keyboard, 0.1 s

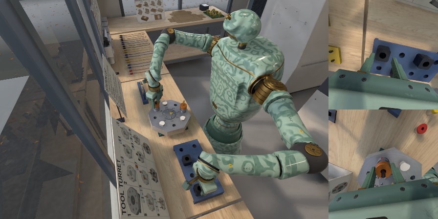R -71 698 709, -1 100 0, 52 1 85, 41. L 135 719 230, 0 100 0, -28 0 96, 48. Base. Camera 1621, -2 73 69, 100 3 0

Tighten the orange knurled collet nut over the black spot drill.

R> z12
